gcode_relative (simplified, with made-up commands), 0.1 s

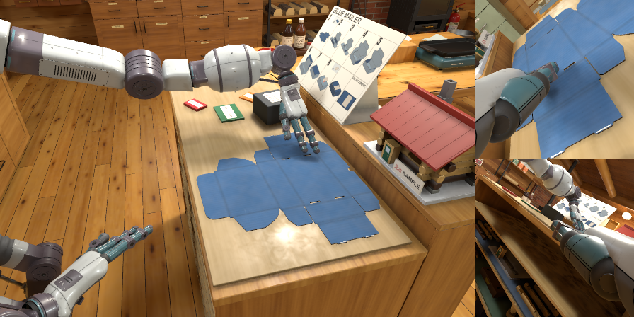R 394 -241 735, 39 33 -86, 66 55 51, 33, tips 72 128 92, 37 173 125, 6 190 126. L 972 144 792, 10 0 -99, -6 100 0, 33, tips 72 -128 91, 37 -174 124, 6 -190 126. Base. Camera 538 -760 1388, 21 79 -57, 96 -26 -1

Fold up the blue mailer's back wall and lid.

T1 G91 G1 X0.0 Y0.0 Z0.0 A0.0 B0.0 C0.0 S31.9
T1 M100 (index) 0.4 2.3 -2.2
T2 G91 G1 X0.2 Y-0.6 Z-0.5 A0.1 B0.0 C-0.3 S33.5
